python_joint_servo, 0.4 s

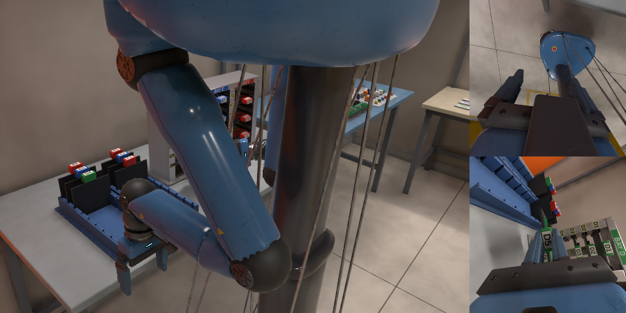R joints 55 -10 94 78 -96 4, 402 -298 163, 72 67 -19, 28 -3 96, 20. L joints 0 -49 140 0 -92 0, 151 216 124, 0 0 -100, 0 -100 0, 94. Torso joints 806. Base. Camera -419 608 792, 56 -69 -45, -76 -65 5
right.servo_j([0.960, -0.181, 1.635, 1.365, -1.684, 0.069])
right.gripper.move(0.020)
left.servo_j([-0.006, -0.849, 2.451, -0.002, -1.603, 0.007])
left.gripper.move(0.094)
torso.move(0.806)
base.move(0.000, 0.000, 0.000)

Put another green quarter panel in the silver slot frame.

right.servo_j([0.996, -0.144, 1.396, 1.539, -1.545, -0.272])
right.gripper.move(0.000)
left.servo_j([-0.003, -0.849, 2.451, -0.002, -1.603, 0.004])
